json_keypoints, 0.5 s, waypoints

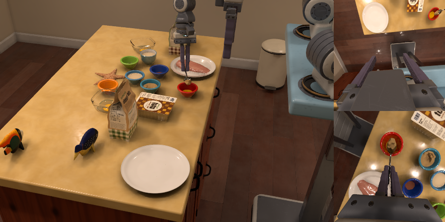R 719 -134 74, -10 27 -96, 94 35 0, 6. L 542 279 384, 0 0 -100, 0 -100 0, 80. Camera 501 1116 776, 18 -79 -58, -97 -23 1
{"right": {"points": [731.0, -166.0, 188.5, 706.6, -138.0, 73.6, 730.9, -129.0, 73.6]}, "left": {"points": [542.0, 278.5, 503.7, 542.0, 228.6, 383.7, 541.9, 328.6, 383.7]}}

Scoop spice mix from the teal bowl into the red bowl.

{"right": {"points": [710.7, -112.9, 214.6, 705.6, -128.5, 95.3, 724.4, -121.6, 95.3]}, "left": {"points": [541.8, 278.6, 503.9, 541.8, 228.6, 383.9, 541.8, 328.6, 383.9]}}
